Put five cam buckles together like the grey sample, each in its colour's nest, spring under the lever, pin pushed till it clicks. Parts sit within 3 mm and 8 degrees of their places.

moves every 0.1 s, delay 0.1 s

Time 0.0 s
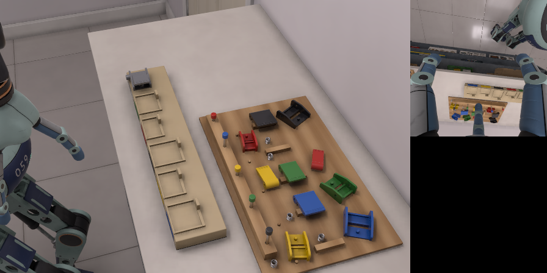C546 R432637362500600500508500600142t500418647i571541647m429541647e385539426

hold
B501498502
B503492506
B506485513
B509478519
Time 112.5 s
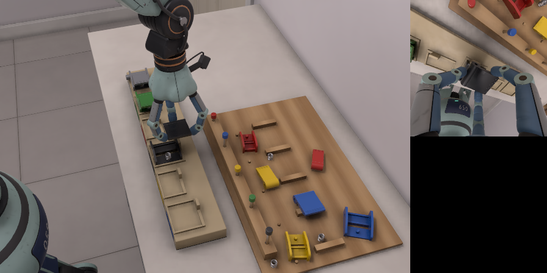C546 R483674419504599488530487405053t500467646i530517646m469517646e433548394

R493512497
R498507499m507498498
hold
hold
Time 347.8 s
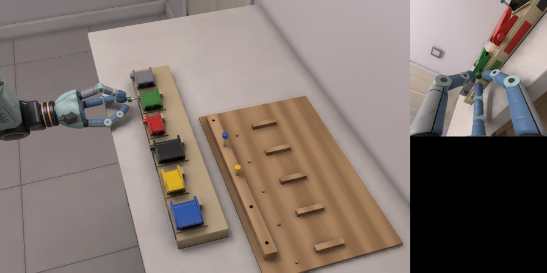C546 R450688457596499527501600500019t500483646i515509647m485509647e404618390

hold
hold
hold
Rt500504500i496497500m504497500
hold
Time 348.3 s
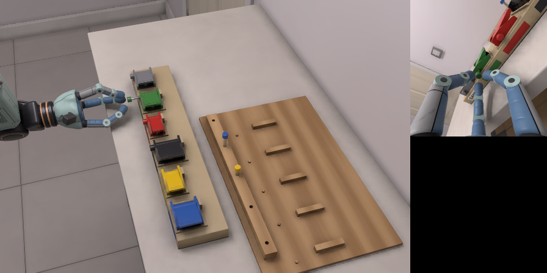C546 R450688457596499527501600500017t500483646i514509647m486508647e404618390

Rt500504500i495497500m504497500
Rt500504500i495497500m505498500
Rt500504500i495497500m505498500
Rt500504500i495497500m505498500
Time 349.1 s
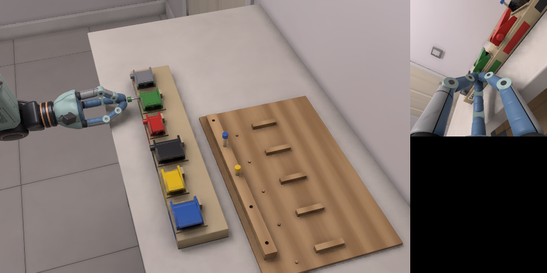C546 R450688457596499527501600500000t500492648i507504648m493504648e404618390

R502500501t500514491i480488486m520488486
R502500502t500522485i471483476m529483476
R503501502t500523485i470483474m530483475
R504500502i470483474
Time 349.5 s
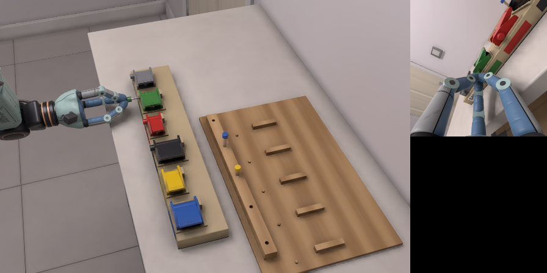C546 R450688457596499527501600500000t500494646i505503647m495503647e404619390

R505500502m529483475
R506500502
R507500503
R508500503
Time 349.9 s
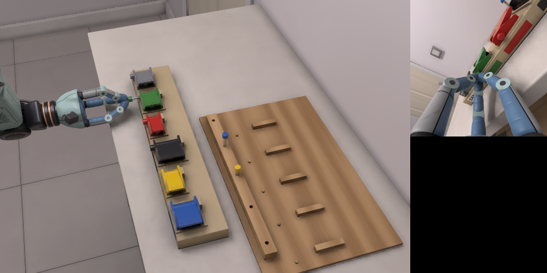C546 R451688457596499527501600500000t500494646i505502647m495503647e405619390

R509500503
R509500503
R508500502
R508500502
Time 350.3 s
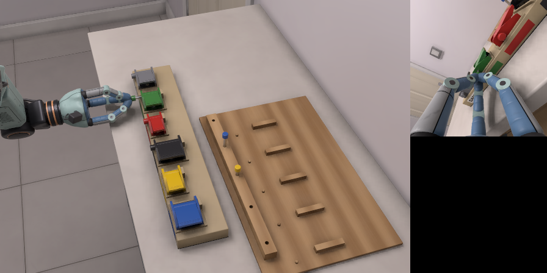C546 R453688458596499527501600500000t500494646i505502647m495503647e406619390

R508500502
R508500502
R507500502
hold
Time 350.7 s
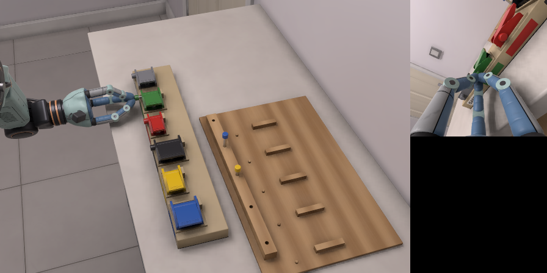C546 R455688458596499527501600500000t500494646i505502647m495503647e407619391

R504500501
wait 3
R504500502
hold
R505500501
hold
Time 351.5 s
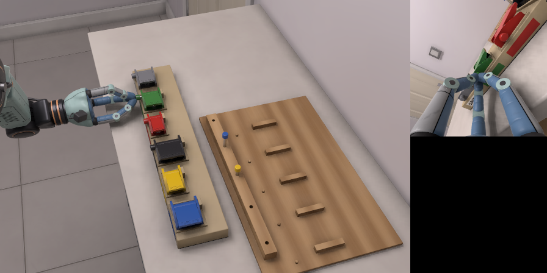C546 R455688459596499527501600500000t500494646i505502647m495503647e408619391

hold
hold
R504500501
R505500502
hold
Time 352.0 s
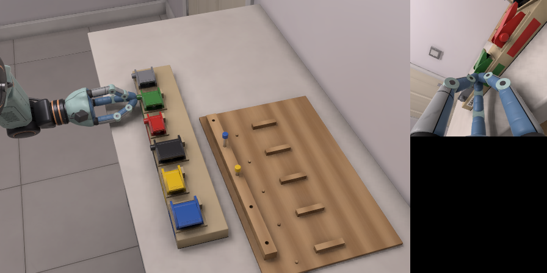C546 R456688459596499527501600500000t500494646i505502647m495503647e408619391

R505500502
R505501502
hold
R505500502
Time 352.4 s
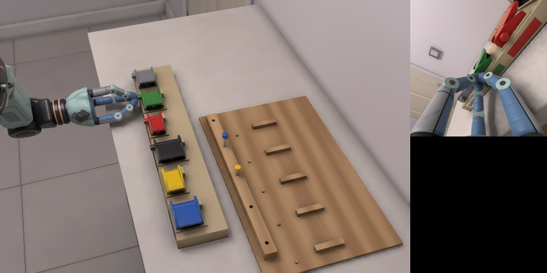C546 R456688459596499527501600500000t500494646i505502647m495503647e408620391

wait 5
R506500502
hold
hold
R504500501t500520487i473485478m526485478
R501499501t500507494i488494490m512494490
R497498499t500492499i505504498m494504498
R492497497t500487501i512508500m488507500
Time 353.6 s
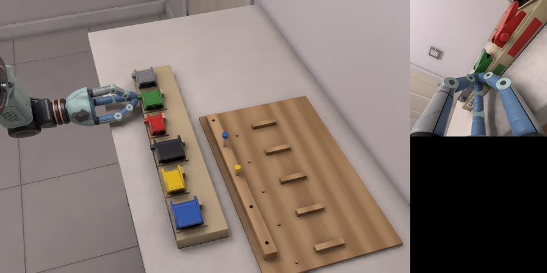C546 R456688459596499527501600500000t500492645i507503646m494503645e408619391

R488493496i511507501
R488489496t500493501
R493486496501502501500
R499485494501504502500
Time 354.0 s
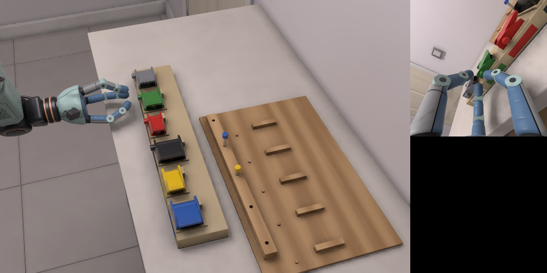C546 R451683457596500526500600501023t500480647i517510647m483510646e405615390

R510484488502507505500
R521483482503511508500
R532483478504516511500
R538484476505519513500
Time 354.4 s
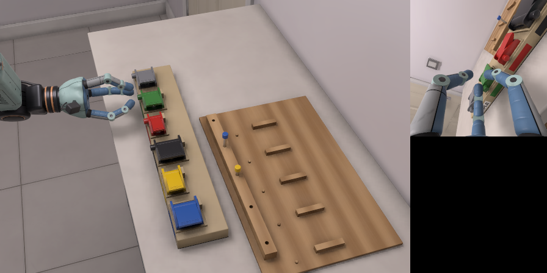C546 R460677449599510511489599506024t500480647i517510647m483510647e410604387

R540485474506520514500
R539486471507520514500
R535486470509520514500
R532487471509521513500
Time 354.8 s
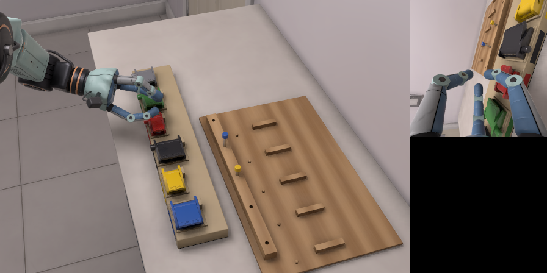C546 R476671437594531485473594522024t500480647i517510647m483510647e421593382

R529489472510521513500
R527491472510521513500
R524492473511521512500
R522493475512520511500
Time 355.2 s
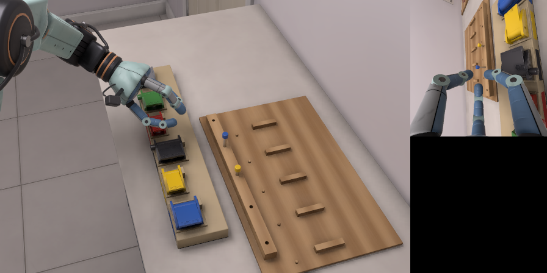C546 R488668424578551464467582546024t500480647i517510647m483510647e432585376

R519495477512520511500
R518495478512521511500
R516497480513521510500
R515498483513520509500
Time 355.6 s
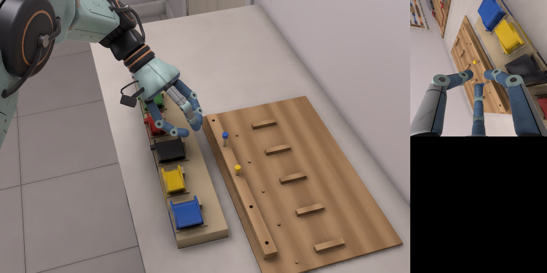C546 R495666414555570455473566570024t500480647i517510647m483510647e442579369

R514499485513520508500
R514499487514520508500
R514500488514521507500
R514500490515521507500
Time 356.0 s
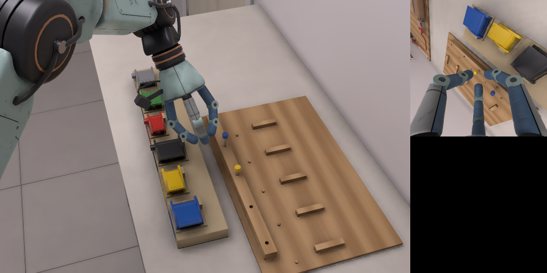C546 R501667408530586459493545589024t500480647i517510647m483510647e450576363

R514503492515520506500
R515504493515520505500
R516506494515521505500
R517508495515520505500
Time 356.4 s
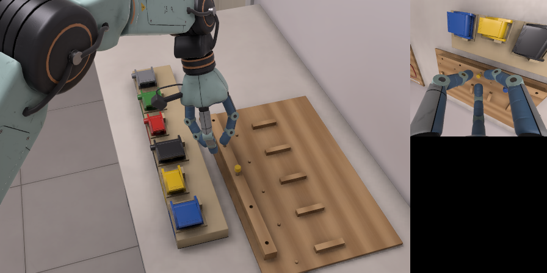C546 R506669405514595471516527595024t500480647i517510647m483510647e457574356

R518510496515520504500
R519511496515520504500
R519512497515519503500
R517511498513517502500
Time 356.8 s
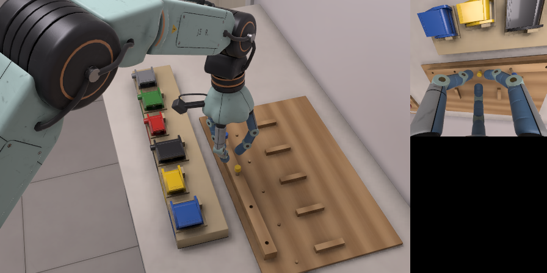C546 R515674405501600493546506589024t500480647i517510647m483510647e463573350

R512508499510512502500
R507505499506507501500
R503502499503503500500
hold
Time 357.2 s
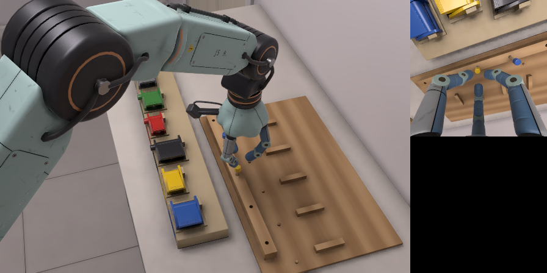C546 R518676404500600500554500584024t500480647i517510647m483510647e466573347

R500500500500500500500
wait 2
R500501500
R500503500
R499506499
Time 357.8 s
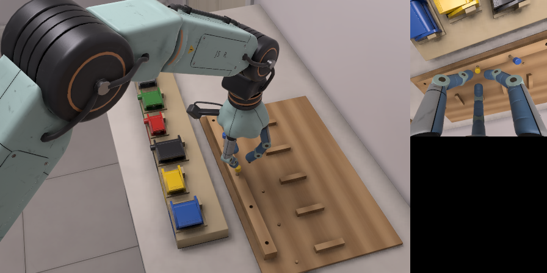C546 R518676404500600500554500584024t500480647i517510647m483510647e466574347

R499509499
R499510499
R500510499499500500500
R500509499
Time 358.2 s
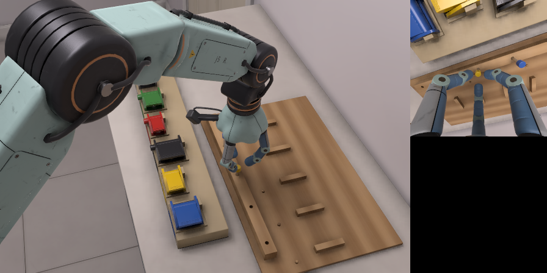C546 R517680404499600500554500584024t500480647i517510647m483510647e467575348

R500509500
R499508500
R499506500
R500504500
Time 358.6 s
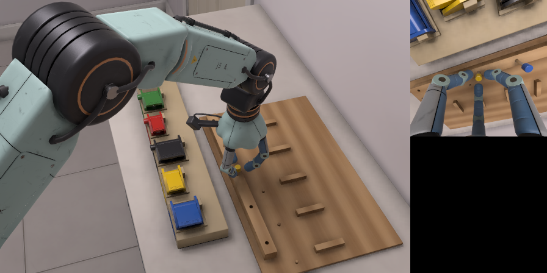C546 R517684404499600499554501584024t500480647i517510647m483510647e468577349

R500503500
hold
hold
hold
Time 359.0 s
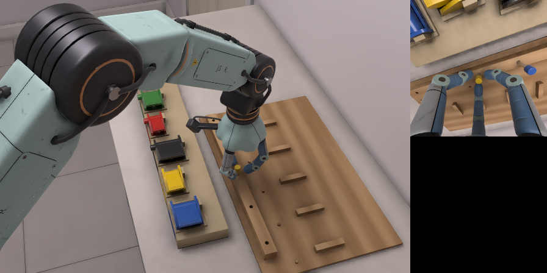C546 R517685404500600499554501584024t500480647i517510647m483510647e468577349

Rt500505500i496497500m504498500
hold
Rt500505500i495497500m504498500
Rt500505500i495498500m505497500
Rt500505500i495498500
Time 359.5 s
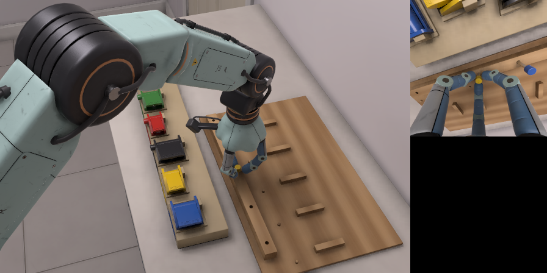C546 R517685404500600500554501584013t500486647i512507647m487507647e468577349

Rt500505500i495497500m505497500
Rt500502499i497498498m503498498
Rt500505497i493496495m507496495
Rt500508495i489493493m511494493
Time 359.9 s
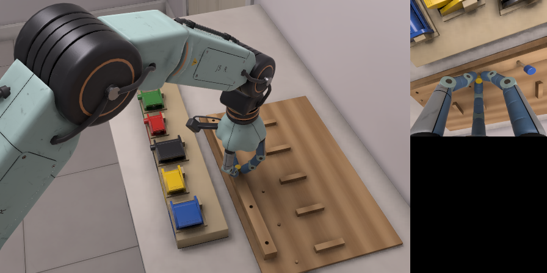C546 R517685404500600500554501584009t500488647i511506647m489506647e468577349

Ri489493493
hold
Ri489494494
hold
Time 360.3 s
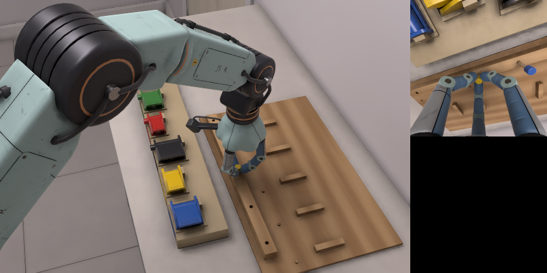C546 R517685404500600500554501584008t500488646i510506646m489506646e468577349

hold
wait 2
R500499500
R500498500
R500496500
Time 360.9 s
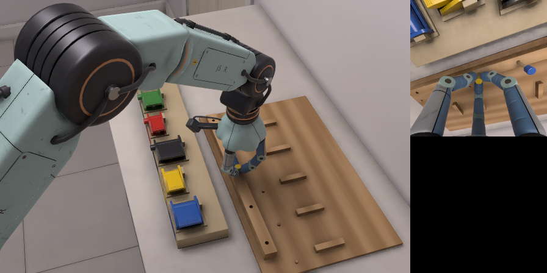C546 R517684404500600500554501584008t500488646i510506646m489506646e468577349

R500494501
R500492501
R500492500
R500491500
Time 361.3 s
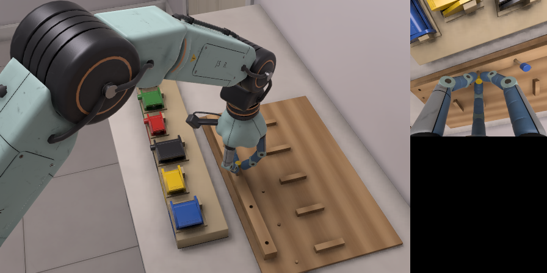C546 R517681404500600500554501584008t500489646i510506646m489506646e467575348

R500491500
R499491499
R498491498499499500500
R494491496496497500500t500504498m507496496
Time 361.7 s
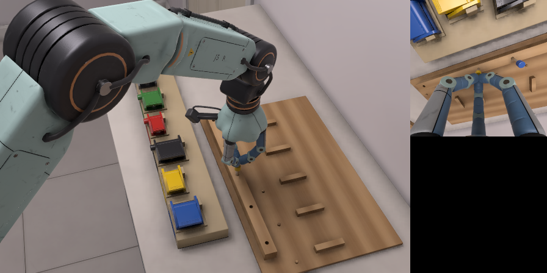C546 R517677404500600499554501584000t500492644i506503644m493503644e466573347

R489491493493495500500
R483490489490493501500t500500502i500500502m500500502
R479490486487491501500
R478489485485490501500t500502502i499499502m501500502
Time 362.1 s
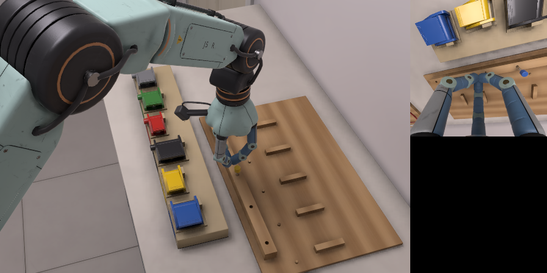C546 R510673399500599485545513588001t500491646i507504646m492504646e462571348

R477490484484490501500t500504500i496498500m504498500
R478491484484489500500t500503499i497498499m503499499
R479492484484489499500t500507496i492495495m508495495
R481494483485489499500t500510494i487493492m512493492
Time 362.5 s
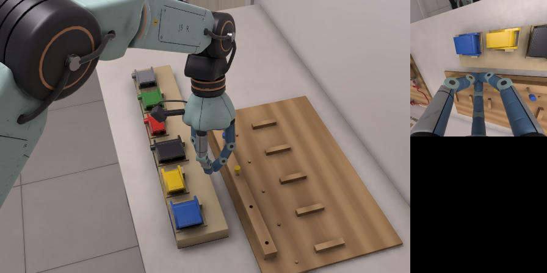C546 R500668390506592461529536589000t500493647i506504647m494504647e456568350

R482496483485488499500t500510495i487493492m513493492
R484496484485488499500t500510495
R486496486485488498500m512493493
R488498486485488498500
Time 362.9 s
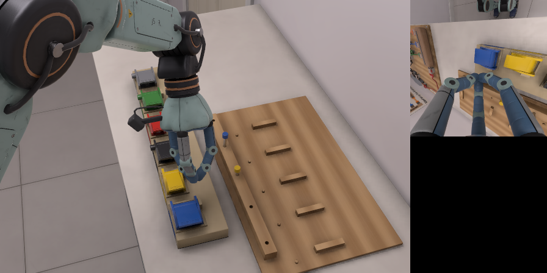C546 R494666383515582446516552584000t500493647i506504647m494504647e451567353

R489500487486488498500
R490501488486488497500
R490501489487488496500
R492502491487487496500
